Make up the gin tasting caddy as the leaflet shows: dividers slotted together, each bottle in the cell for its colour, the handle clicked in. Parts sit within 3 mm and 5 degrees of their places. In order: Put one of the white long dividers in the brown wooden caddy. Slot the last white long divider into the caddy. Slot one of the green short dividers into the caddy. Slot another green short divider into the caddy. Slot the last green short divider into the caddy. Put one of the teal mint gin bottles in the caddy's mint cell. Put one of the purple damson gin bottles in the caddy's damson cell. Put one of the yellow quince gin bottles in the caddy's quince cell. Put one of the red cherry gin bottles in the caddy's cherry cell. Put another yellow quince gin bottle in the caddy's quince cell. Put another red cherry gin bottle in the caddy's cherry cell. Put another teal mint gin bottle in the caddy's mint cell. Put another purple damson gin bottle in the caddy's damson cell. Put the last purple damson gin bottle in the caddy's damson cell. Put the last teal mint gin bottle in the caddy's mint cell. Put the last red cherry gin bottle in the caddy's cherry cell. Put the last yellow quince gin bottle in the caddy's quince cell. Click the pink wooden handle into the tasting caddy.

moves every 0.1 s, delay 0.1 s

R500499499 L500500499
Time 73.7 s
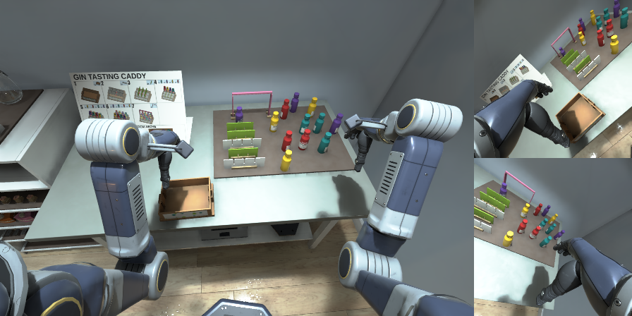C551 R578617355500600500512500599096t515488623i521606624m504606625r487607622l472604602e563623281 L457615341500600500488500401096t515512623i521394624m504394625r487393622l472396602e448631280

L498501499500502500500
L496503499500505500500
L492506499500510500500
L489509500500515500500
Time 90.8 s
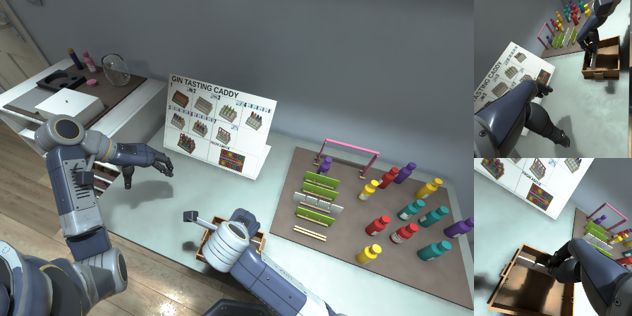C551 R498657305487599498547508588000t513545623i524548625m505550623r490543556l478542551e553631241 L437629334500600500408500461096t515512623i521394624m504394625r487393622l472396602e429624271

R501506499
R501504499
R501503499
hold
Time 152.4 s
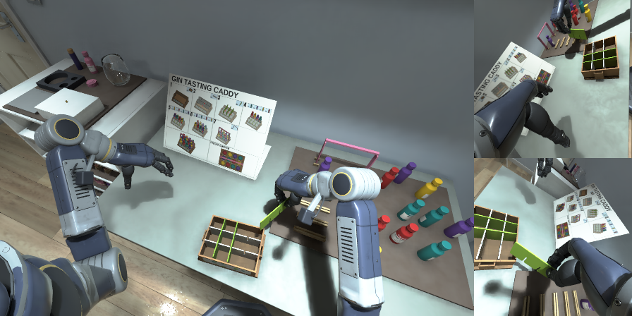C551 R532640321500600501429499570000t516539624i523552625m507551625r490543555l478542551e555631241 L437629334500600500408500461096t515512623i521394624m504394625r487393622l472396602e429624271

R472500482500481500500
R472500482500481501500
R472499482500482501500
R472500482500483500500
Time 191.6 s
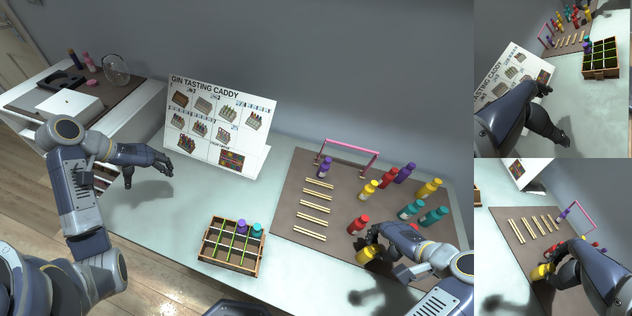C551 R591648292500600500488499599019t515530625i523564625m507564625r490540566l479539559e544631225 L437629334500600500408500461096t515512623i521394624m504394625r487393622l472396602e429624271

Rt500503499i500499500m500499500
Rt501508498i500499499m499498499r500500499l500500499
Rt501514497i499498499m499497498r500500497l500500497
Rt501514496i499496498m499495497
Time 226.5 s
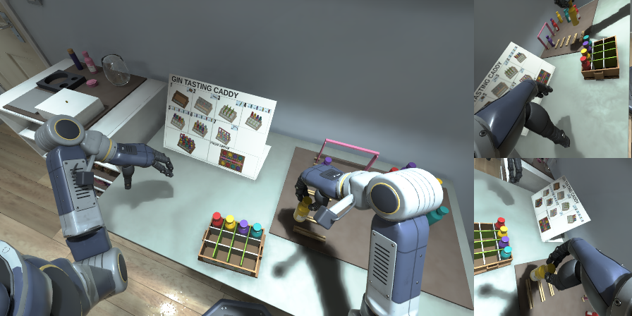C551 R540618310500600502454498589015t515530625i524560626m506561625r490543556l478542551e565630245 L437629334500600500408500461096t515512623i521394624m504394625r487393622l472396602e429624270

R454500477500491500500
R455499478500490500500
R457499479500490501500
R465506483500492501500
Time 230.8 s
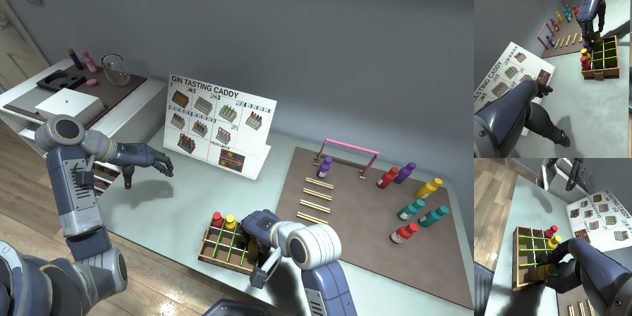C551 R511647297499600500436500577030t515524624i524569626m506569625r490540562l478539556e547628211 L437629334500600500408500461096t515512623i521394624m504394625r487393622l472396602e429624271

Rr500500502
Rr500500502l501500502
Rr500500502
Rr500500502
R501498499r500500502l500500501
R501494499
R501486498
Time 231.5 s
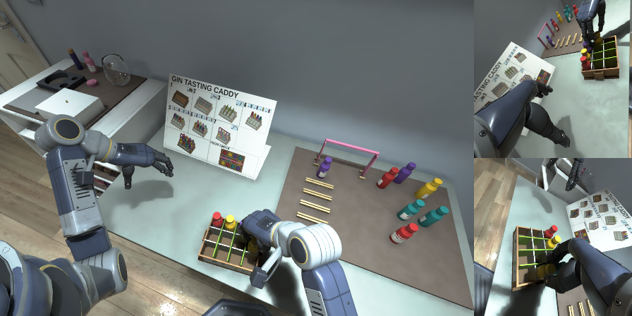C551 R511647297499600500436500577030t515524624i524569626m506569625r490540565l479539559e547628211 L437629334500600500408500461096t515512623i521394624m504394625r487393622l472396602e429624271

R502478498
R510477499499502500500m500501500
R523483500499504500500
R536490502500506500500t500499500i500501500
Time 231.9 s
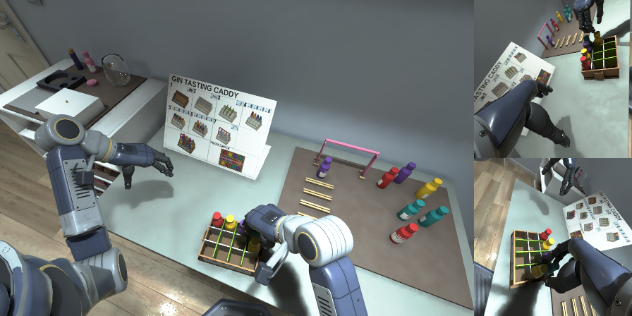C551 R514639297499600499438500578030t515524624i524569626m506569625r490540566l479539559e550630216 L437629334500600500408500461096t515512623i521394624m504394625r487393622l472396602e429624271

R544495503500507500500
R548498504500508500500m500501500
R549500504500508500500
R548500504500508500500
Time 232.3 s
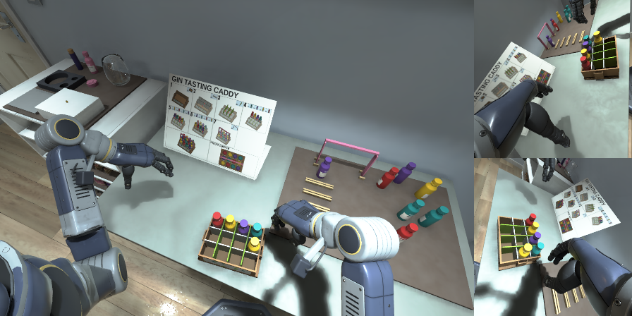C551 R533637299499600500447500585032t515523624i524570626m506570625r490540566l479539559e546629216 L437629334500600500408500461096t515512623i521394624m504394625r487393622l472396602e429624271

R548500504500508500500
R549499504500508499500t500499500i500501500
R549498505500509499500
R549498505500509499500m500501500
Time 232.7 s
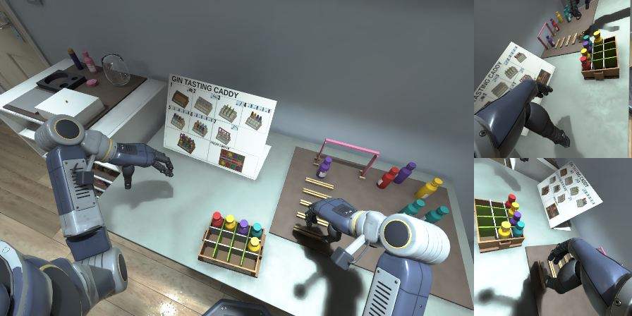C551 R554636301499600500457500590033t514523624i524571626m506571625r490540566l479539559e545630221 L437629334500600500408500461096t515512623i521394624m504394625r487393622l472396602e429624271

R549499504500508500500
R549499503500508500500t501499500i500501500
R549499503500508499500
R548499504500508499500m500501500
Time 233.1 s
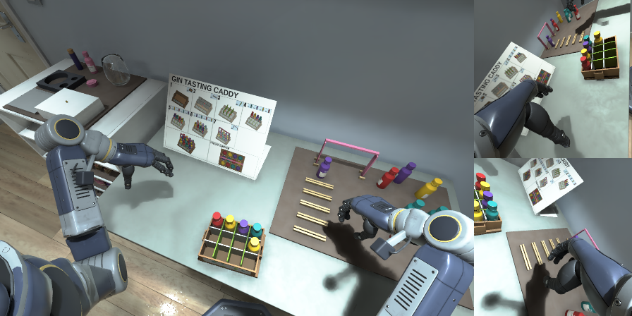C551 R575636303499600500469500595034t515522624i524572626m506572625r490540566l479539559e551631230 L437629334500600500408500461096t515512623i521394624m504394625r487393622l472396602e429624271

R548499504500509500500t500499500
R549499503500508500500e526498514
R551500502500508499500
R551500502500509499500t500499500i500501500m500501500
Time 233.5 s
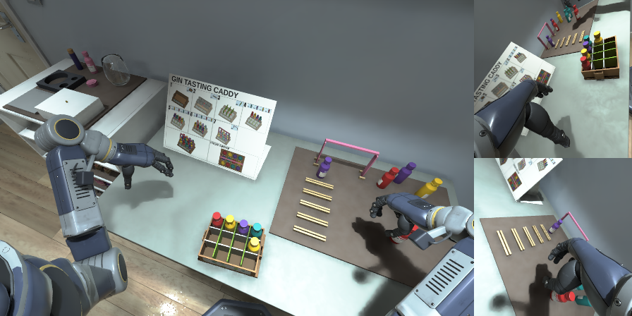C551 R597636305499600500481500598036t515522624i524572626m506572625r490540566l479539559e561631237 L437629334500600500408500461096t515512623i521394624m504394625r487393622l472396602e429624271

R550500503500509499500
R545503504501508499500
R538508503501507499500
R527513501
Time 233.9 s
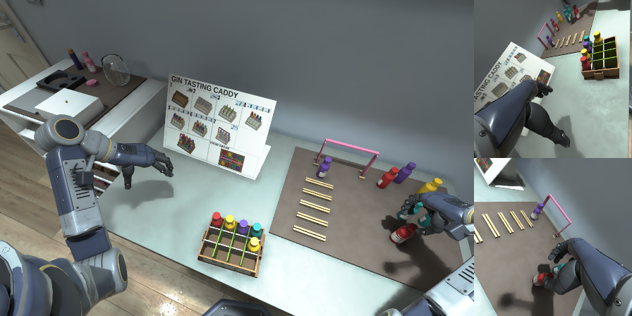C551 R618637307499600500494500600037t515521624i524573626m506573625r490540566l479539559e572628243 L437629334500600500408500461096t515512623i521394624m504394625r487393622l472396602e429624271

R513517499500502499500
R503519499
R500518500
R499514500
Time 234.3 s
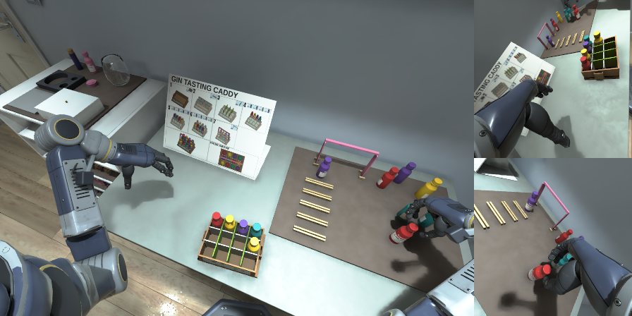C551 R623645307500600500497500600037t515521624i524573626m506573625r490540566l479539559e572628243 L437629334500600500408500461096t515512623i521394624m504394625r487393622l472396602e428624271

R499510499
R499506499
hold
hold
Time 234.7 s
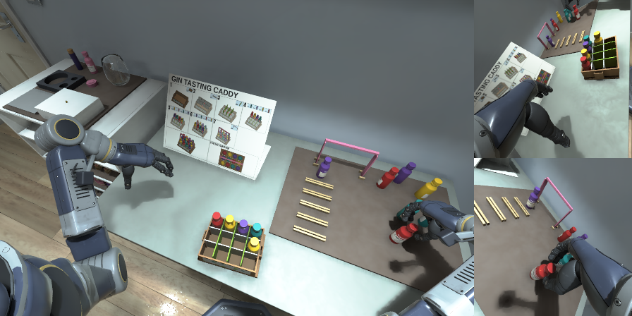C551 R623649307500600500497500600037t515521624i524573626m506573625r490540566l479539559e570629242 L437629334500600500408500461096t515512623i521394624m504394625r487393622l472396602e429624271

hold
hold
hold
R499500499
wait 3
Rt500505500i500493500m500495500
hold
Ri500493499m500495500
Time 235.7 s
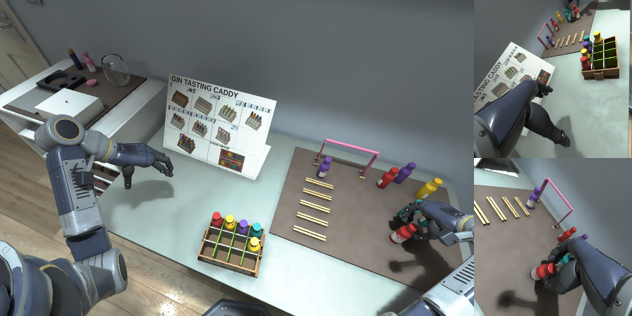C551 R623649307500600500497500600033t515523624i524570626m506571625r490540566l479539559e570629242 L437629334500600500408500461096t515512623i521394624m504394625r487393622l472396602e429624271

Rt500504500i500493499m500495500
Rt500503500i500494500m500495500
Rt500503500m500495500
Rt500504500i500495500m500495500
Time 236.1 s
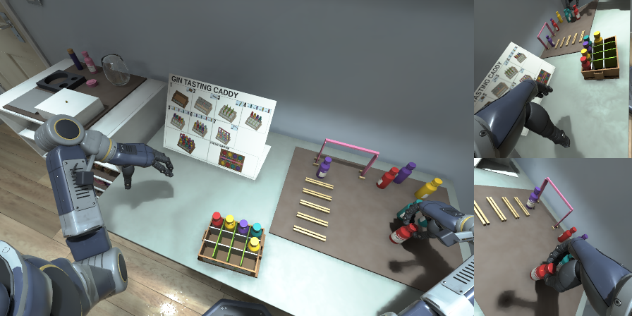C551 R623649307500600500497500600021t515527624i524562626m506565625r490540566l479539559e570629242 L437629334500600500408500461096t515512623i521394624m504394625r487393622l472396602e429624271

Rt500504500i500498500m500495500
Rt500499500m500495500
Rt500501499i499497499m500499499
Rt500506499i499495499m500498499r500500499
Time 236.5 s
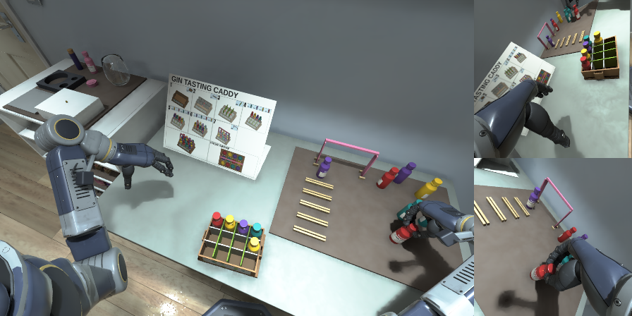C551 R623649307500600500497500600018t515527625i524560626m506560626r490540566l479539559e570629242 L437629334500600500408500461096t515512623i521394624m504394625r487393622l472396602e429624271

Rt501510498r500500497l500500497
Rm500498499
R500496499i499495498m500496498r500500497l501500497
R500489498i499494498r500500497l501501498
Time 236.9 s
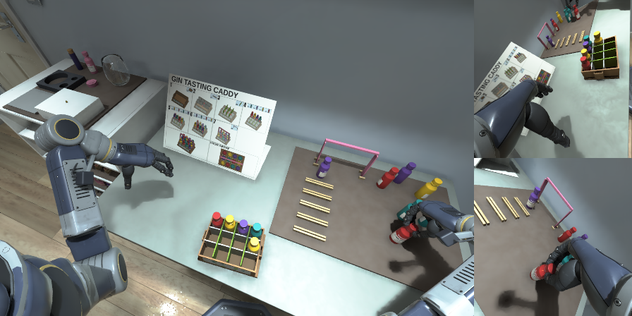C551 R623649307500600500497500600016t515529624i524560626m506561626r490540563l478539557e570629242 L437629334500600500408500461096t515512623i521394624m504394625r487393622l472396602e429624271

R501479498l501501498
R501470498t501509498r500500497l500500498
R500465499r500500497l500500498
R499463500t501511497i499494498l500500498
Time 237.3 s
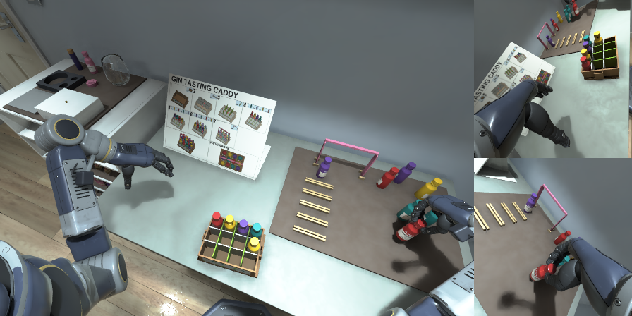C551 R623639307500600500497500600016t515529624i524559626m506560625r491540560l479540554e573628243 L437629334500600500408500461096t515512623i521394624m504394625r487393622l472396602e429624271

R498464500m500495498r500501498l500501498
R498464499l500501498
R490469498500498501500r499501498
R475477497500496501500r499501499l500501499
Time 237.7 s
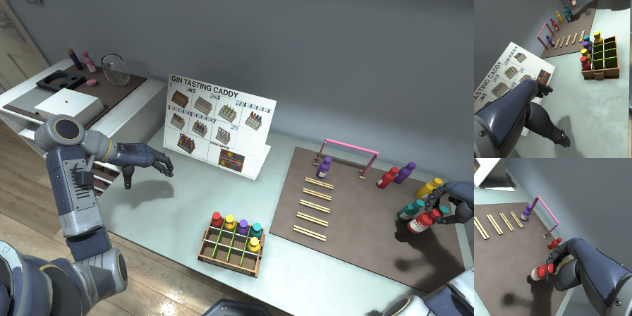C551 R622623307500600501496499600016t515529624i524559626m506560625r491541558l479541552e581625248 L437629334500600500408500461096t515512623i521394624m504394625r487393622l472396602e429624271

R462486496500494500500
R454494496500493500500
R450498497500493500500r500501499
R450498497500492500500
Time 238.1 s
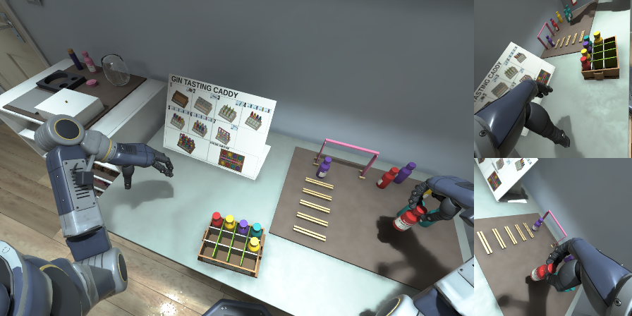C551 R605619305500600501487499599016t515529624i524559626m506560625r490542557l478542551e578626248 L437629334500600500408500461096t515512623i521394624m504394625r487393622l472396602e429624271

R451498496499492501500
R451499496499492501500
R451500497500493500500
R451500496500493500500
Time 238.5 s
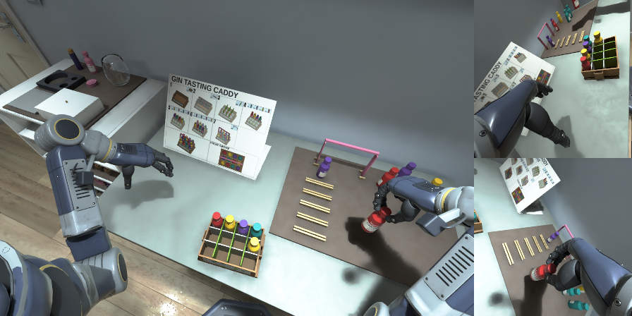C551 R584618304500600500476500597016t515530624i524559626m506560625r490542556l478542551e569629245 L437629334500600500408500461096t515512623i521394624m504394625r487393622l472396602e429624271

R451499495500492501500
R452499496500492501500
R452500497500492500500
R451500496500492500500
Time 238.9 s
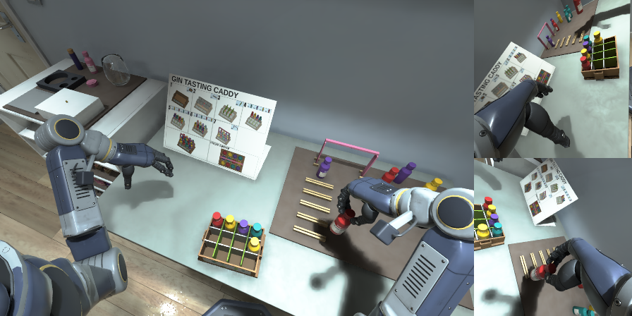C551 R562618303501600500465500594015t515530624i524559626m506560625r490542556l478542551e563630241 L437629334500600500408500461096t515512623i521394624m504394625r487393622l472396602e429624271

R451499496500493501500
R451499496500493501500
R451499496500492501500
R450500496500492500500
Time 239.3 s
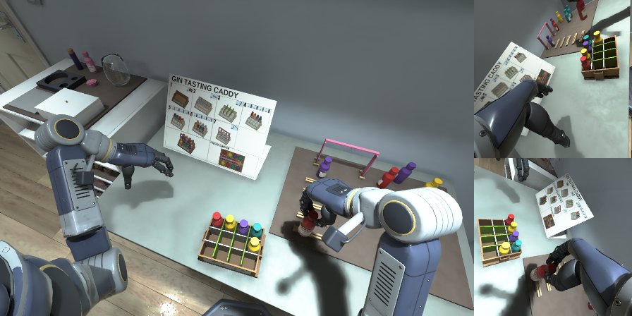C551 R541618302501600499454501589015t515530624i524559626m506560625r490542556l478542551e559631240 L437629334500600500408500461096t515512623i521394624m504394625r487393622l472396602e429624271

R450500497500493500500e505498513
R450499496500493501500
R451498496500492501500
R452498496500492501500
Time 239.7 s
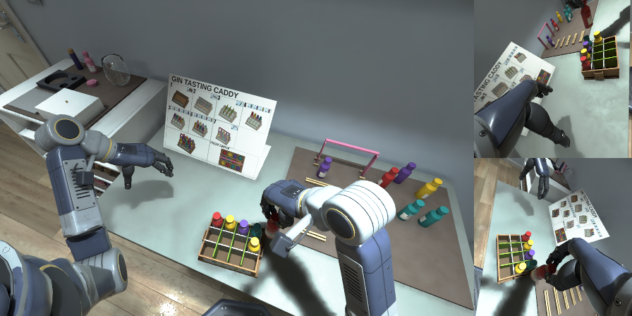C551 R519618300501600499445501583015t515530624i524559626m506560625r490542556l478542551e561630245 L437629334500600500408500461096t515512623i521394624m504394625r487393622l472396602e429624271

R458502496500493500500
R467509496500495500500
R479516497501497501500
R492520498
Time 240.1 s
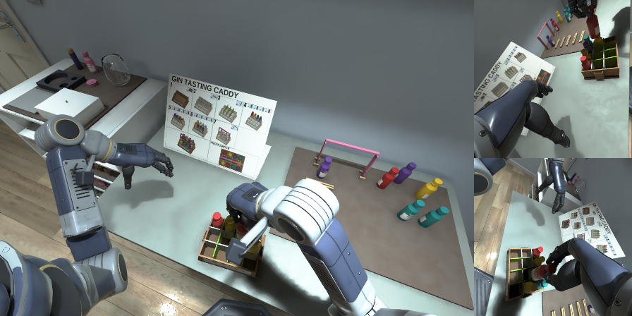C551 R502621299501600499437502578015t515530624i524559626m506560625r490542556l478542551e559628254 L437630334500600500408500461096t515512623i521394624m504394625r487393622l472396602e429624270

R500520499
R502517500
R501514500
R501510500
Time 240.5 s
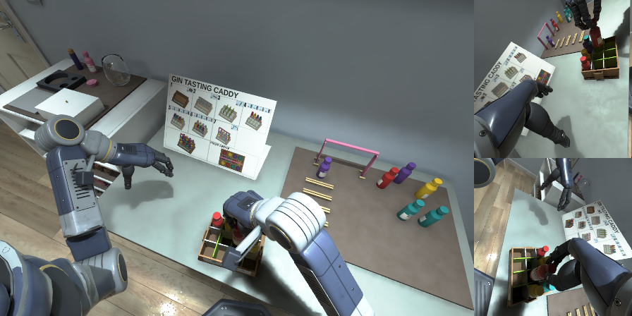C551 R500629299501600499437501577015t515530624i524559626m506560625r490542556l478542551e558631243 L437629334500600500408500461096t515512623i521394624m504394625r487393622l472396602e429624271

R501506499
hold
hold
hold
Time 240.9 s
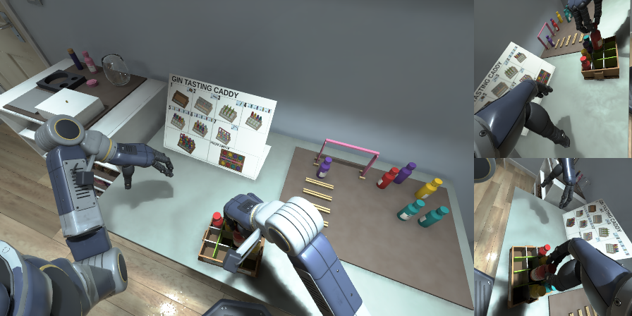C551 R501632299501600500437501577015t515530624i524559626m506560625r490542556l478542551e558631239 L437629334500600500408500461096t515512623i521394624m504394625r487393622l472396602e429624271

hold
R501499499
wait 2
R502500499500500501500
R502501499
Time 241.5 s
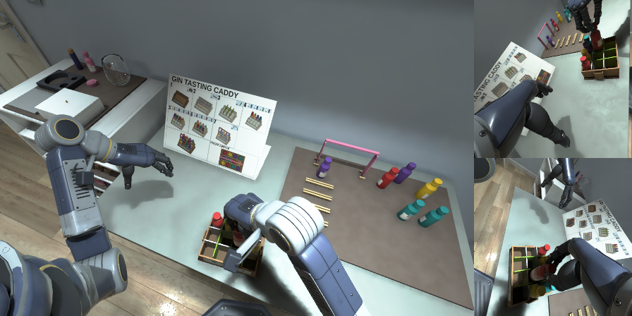C551 R501632299500600500437501577015t515530624i524559626m506560625r490542556l478542551e558631239 L437629334500600500408500461096t515512623i521394624m504394625r487393622l472396602e429624271

R502503499500500502500
R502504498500500502500
R502506498
R501508499
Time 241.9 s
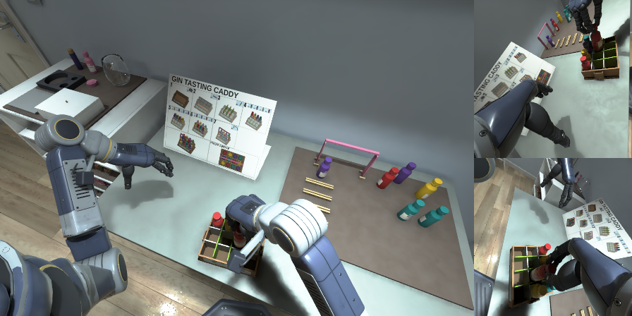C551 R501634299498600499437499577015t515530624i524559626m506560625r490542556l478542551e557631235 L437629334500600500408500461096t515512623i521394624m504394625r487393622l472396602e429624271

R501512500
R501515500
R501517499
R500517498t502511497i498493498m500496499r500501500
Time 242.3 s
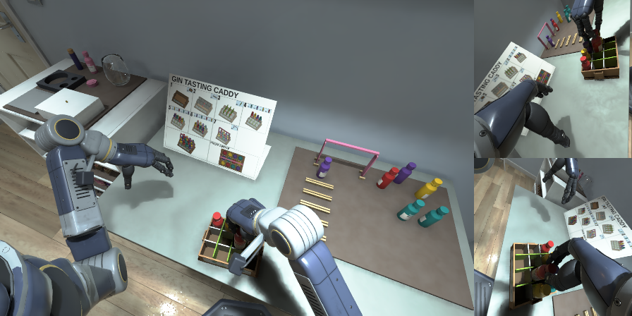C551 R501639300498600499437499577015t515530624i524559626m506560625r490542556l478542551e556631229 L437629334500600500408500461096t515512623i521394624m504394625r487393622l472396602e429624271

R500516499
R500514499
R500510499
R500506499
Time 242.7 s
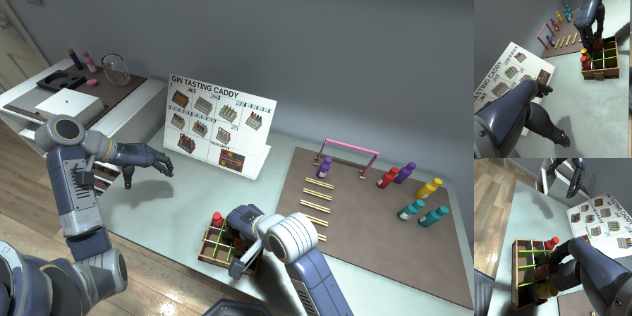C551 R501646300498600499437499577015t516530624i524559626m506561626r490543556l478542551e554631222 L437629334500600500408500461096t515512623i521394624m504394625r487393622l472396602e429624271

R501503499
R501502499
hold
hold
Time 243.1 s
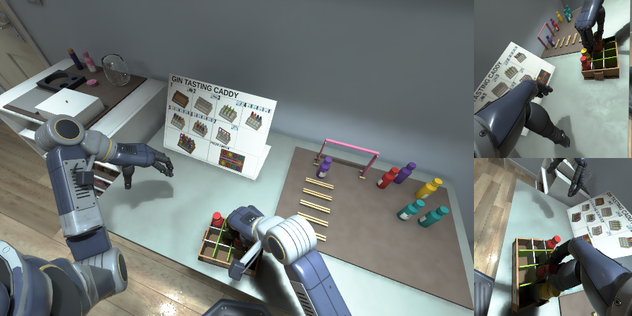C551 R501648300498600499437499577015t516530624i524559626m506560626r490543556l478542551e554631220 L437629334500600500408500461096t515512623i521394624m504394625r487393622l472396602e429624271

Rt501508498i499495498m500497498
Rt500503500i500498500m500499500
R500501499t500499500i500501500m500501500
Rt500498500i500502500m500502500
Rt500497500i500504500m500504500
R501500499t500496500i500505500m500505500
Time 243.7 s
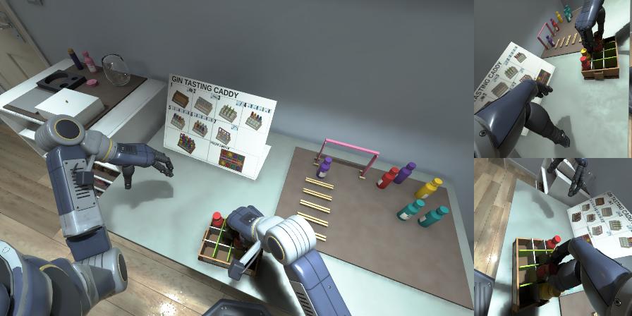C551 R501648300498600499437499577019t516528624i524561626m506562625r490543556l478542551e554631221 L437629334500600500408500461096t515512623i521394624m504394625r487393622l472396602e429624271

Rt500494500i500509500m500507500r500499502l501498502
Rr500498506l500499503
Rt500499500i499504500r500499504l501498506
Rt500502500i500501499r500499503l500499505
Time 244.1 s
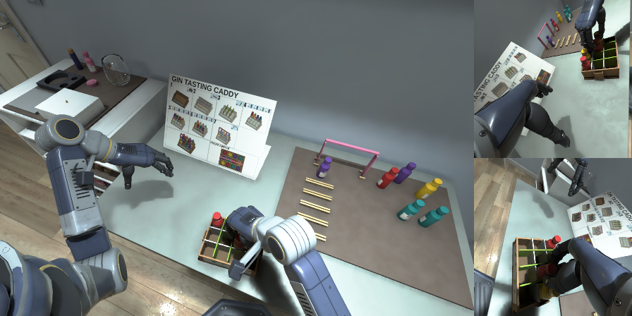C551 R501648300498600499437499577032t515522624i524570626m506569625r490541560l478540553e554631220 L437629334500600500408500461096t515512623i521394624m504394625r487393622l472396602e429624271

Rr500500502l500500503
Rl500500502
Rr500500502l500500502
Rr500500502
Rr500500502
R501499499r500500502
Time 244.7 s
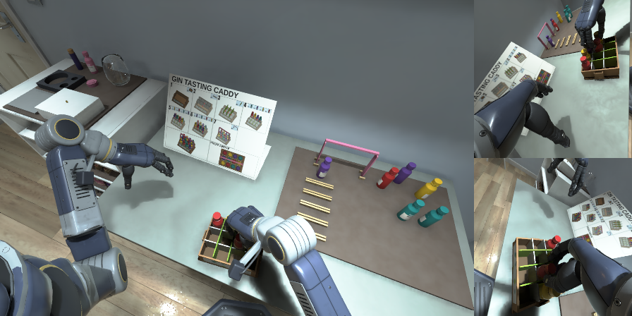C551 R501648300498600499437499577031t516524625i524570625m506570625r490541564l478540559e554631220 L437629334500600500408500461096t515512623i521394624m504394625r487393622l472396602e429624271

R501496499
R501490499r500499501
R501482498r500499501
R504477499
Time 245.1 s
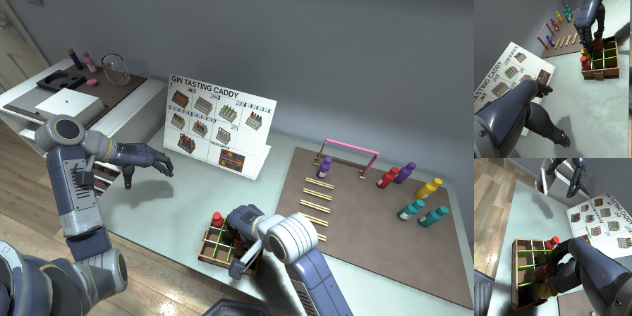C551 R501645300498600499437499577031t516524625i524570625m506570625r490541566l478540559e554631222 L437629334500600500408500461096t515512623i521394624m504394625r487393622l472396602e429624271

R516480502500502500500
R531486505500506500500t499499500
R543493507499508500500
R549497508499508500500m500501500
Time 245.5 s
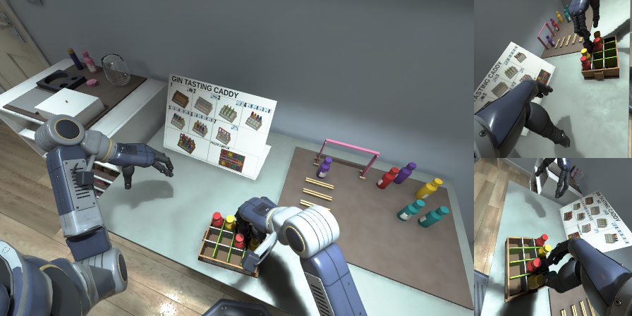C551 R510638301498600499441499581031t515524625i524570625m506570625r490540566l478540559e555631225 L437629334500600500408500461096t515512623i521394624m504394625r487393622l472396602e429624271

R551499509500508500500
R551500508500509499500i500501500
R551499508500509499500
R551498508500508499500t500499500
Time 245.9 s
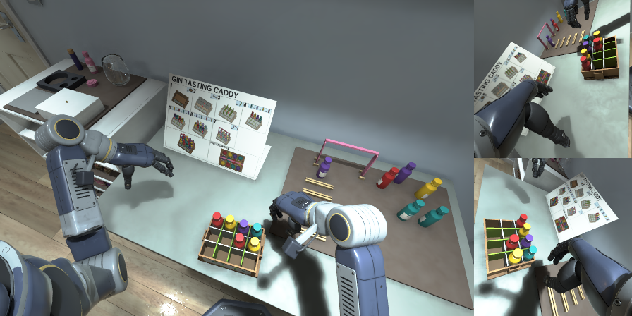C551 R532637305498600499452500588032t515524625i524570625m507570625r490540566l478540559e551631222 L437629334500600500408500461096t515512623i521394624m504394625r487393622l472396602e429624271

R550498509500508499500
R550498509500509500500m500501500
R549498509500509500500
R548499509500509499500i500501500
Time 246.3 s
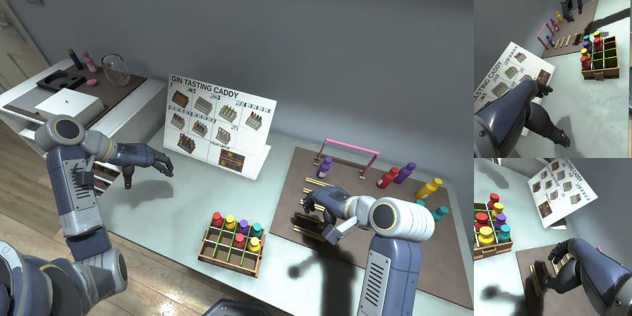C551 R554637310498600499464500593033t515523624i524571625m507571625r490540566l478540559e551631227 L437629334500600500408500461096t515512623i521394624m504394625r487393622l472396602e429624271

R548500509500509499500
R548500508500509499500t500499500
R548499508501508499500
R549497508501508499500m500501500
